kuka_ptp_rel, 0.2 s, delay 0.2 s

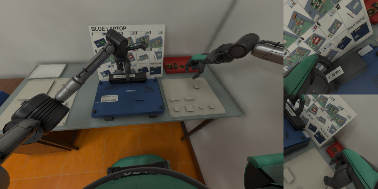R joints 105 82 -103 114 78 -48 18, 506 -306 104, 1 0 -100, 94 33 1, 21, tips 14 22 124, 15 72 125, 7 44 74, -10 40 66, -22 39 59. L joints 62 13 -49 83 34 -97 46, 561 23 63, -28 -2 -96, -96 0 28, 45, tips 16 -16 125, 24 -76 126, 7 -77 125, -10 -43 56, -22 -42 51. Torso joints 236. Base. Head -6 46. Camera 137 -8 453, 59 -7 -80, -10 -100 1

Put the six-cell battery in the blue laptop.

R: PTP_REL {A1 -0.01, A2 0.03, A3 0.00, A4 -0.03, A5 0.05, A6 0.03, A7 -0.07}
R: GRIP(21.5)
L: PTP_REL {A1 -0.33, A2 0.12, A3 -0.19, A4 -0.23, A5 -0.01, A6 0.64, A7 -0.55}
L: GRIP(30.5)
